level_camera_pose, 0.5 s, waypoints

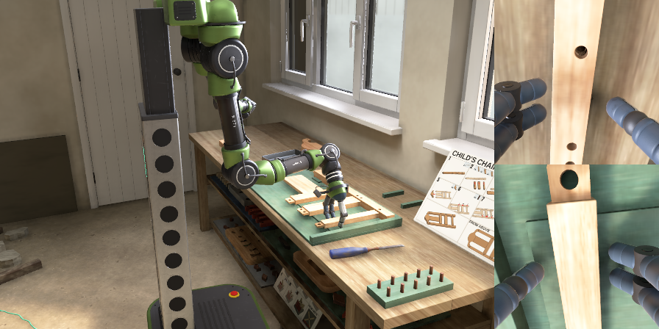R 296 748 1545, 0 100 0, -34 0 94, 52, tips 0 -35 145, 12 34 147, -12 34 146. L -83 728 2431, 0 100 0, -94 0 -35, 47, tips 0 33 145, 12 -32 146, -12 -31 146. Base. Camera 774, -1 32 95, 100 3 0
R574687636500600500466500594052t500500500i500500500m500500500 L479682858500600500406500465047t500500500i500500500m500500500 B500500500

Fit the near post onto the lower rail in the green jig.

R574687635500600500466500594052 L479682858500600500407500464047t500500499
